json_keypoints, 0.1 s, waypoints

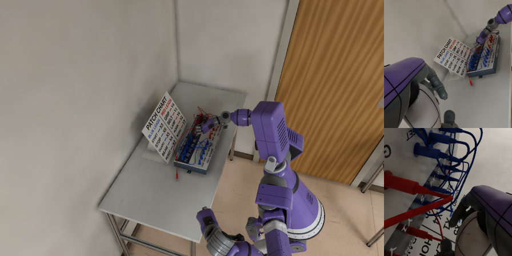R 602 -391 118, 89 -15 -43, 16 99 1, 11, tips 18 28 107, 18 66 108, 6 43 72, -10 40 66. L 288 381 415, 16 -22 -96, -59 76 -27, 10, tips 18 -29 106, 18 -65 107, 6 -43 75, -10 -40 66. Base. Camera 158 894 1466, 25 -67 -70, -94 -34 -1
{"right": {"points": [494.7, -373.9, 169.9, 599.2, -406.6, 118.4, 604.3, -376.0, 118.5], "thumb": [17.9, 28.5, 106.9], "index": [17.5, 65.8, 107.6], "middle": [6.2, 43.0, 72.5], "ring": [-9.9, 39.8, 66.1]}, "left": {"points": [268.4, 407.1, 530.8, 279.2, 392.7, 411.2, 296.9, 369.5, 419.5], "thumb": [17.8, -29.1, 106.3], "index": [17.7, -65.5, 107.5], "middle": [6.2, -43.3, 74.6], "ring": [-9.9, -40.3, 65.7]}, "base": [0.0, 0.0, 0.000]}

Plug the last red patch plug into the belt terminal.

{"right": {"points": [491.6, -369.9, 229.3, 595.1, -403.1, 176.0, 600.3, -371.8, 176.0], "thumb": [17.7, 28.5, 106.2], "index": [17.4, 65.7, 107.8], "middle": [5.8, 43.3, 74.0], "ring": [-9.9, 39.5, 66.1]}, "left": {"points": [269.1, 407.0, 531.3, 279.5, 392.9, 411.6, 297.1, 369.8, 419.7], "thumb": [17.2, -28.7, 106.3], "index": [17.3, -65.2, 107.5], "middle": [6.2, -43.6, 74.1], "ring": [-9.9, -40.6, 65.3]}, "base": [0.5, 0.0, 0.000]}
